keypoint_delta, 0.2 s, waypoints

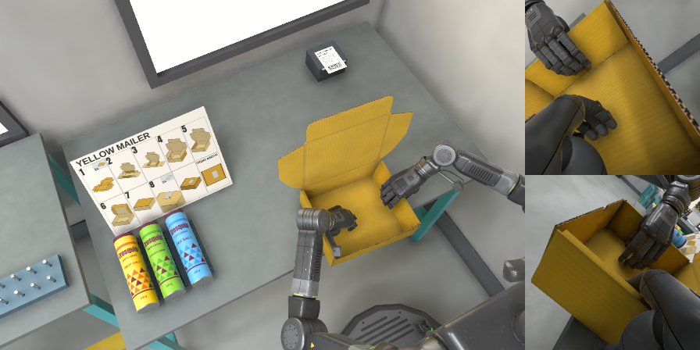R 383 1303 585, -14 99 -8, -87 -16 -46, 35, tips 15 22 124, 21 71 126, 4 72 126, -12 73 121, -27 74 109. L 192 1315 486, -1 100 0, -88 -1 -47, 60, tips 15 -9 124, 21 -85 125, 4 -83 125, -13 -84 122, -28 -87 109. Base. Camera 2112, -3 88 47, 100 4 0

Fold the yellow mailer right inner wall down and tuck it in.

R468504484555489527545515526t500500500i500500500m500501500r500499500l500500500 L500507499498499497490503493t500500501i499499500m500503500r500500500l500500500 B500500501
